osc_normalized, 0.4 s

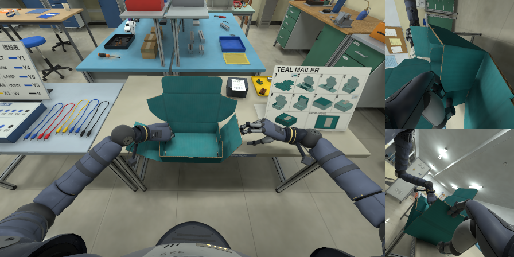R 482 -197 109, 14 76 -63, 11 62 78, 66, tips 15 6 124, 24 87 125, 6 87 125, -10 40 66, -22 39 60. L 537 143 50, 73 -1 -68, 3 100 2, 0, tips 17 -37 106, 19 -50 108, 6 -45 63, -10 -43 56, -22 -42 51. Base. Head 2 50. Camera 126 3 586, 64 3 -77, 4 -100 0

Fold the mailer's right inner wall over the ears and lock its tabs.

[0.019, 0.384, 0.065, -0.086, 0.016, 0.217, -0.38, 0.000, 0.000, 0.000, -0.001, 0.007, 0.000, 0.000, 0.000, 0.000, 0.000, 0.000, 0.000, 0.000, 0.000, 0.000, 0.000, 0.000, 0.000, 0.000, 0.000, 0.000, 1.00, 0.000, 0.000, 0.000, 0.000, 0.000, 0.000, 0.000, 0.000, 0.000, 0.000, 0.000, 0.000, 0.000, 0.000, 0.000, 0.000, 0.000, 0.000, 0.000, 0.000]
